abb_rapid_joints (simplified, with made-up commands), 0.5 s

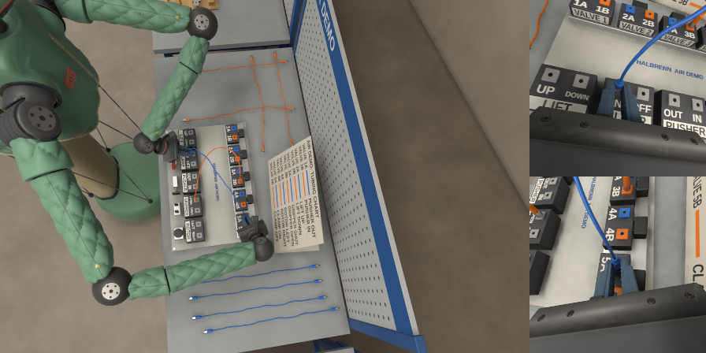R joints 34 64 -45 83 116 -86 -101, 687 -520 922, -19 70 -69, 96 27 0, 11. L joints 83 -5 -124 120 33 -100 138, 478 -192 923, 73 1 -68, 0 -100 -1, 11. Torso joints 823. Base. Camera 645 -789 2295, 10 31 -95, 99 -14 6
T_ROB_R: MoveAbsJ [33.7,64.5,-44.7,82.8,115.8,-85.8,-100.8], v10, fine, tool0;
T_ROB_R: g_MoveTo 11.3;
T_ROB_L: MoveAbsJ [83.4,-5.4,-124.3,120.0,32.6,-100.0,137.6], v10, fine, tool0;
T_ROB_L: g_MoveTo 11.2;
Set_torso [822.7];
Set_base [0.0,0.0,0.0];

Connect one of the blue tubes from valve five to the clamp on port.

T_ROB_R: MoveAbsJ [33.5,65.1,-44.5,84.1,115.4,-85.2,-100.1], v20, fine, tool0;
T_ROB_R: g_MoveTo 24.3;
T_ROB_L: MoveAbsJ [83.5,-4.7,-123.5,120.8,33.2,-99.5,137.3], v10, fine, tool0;
T_ROB_L: g_MoveTo 24.2;
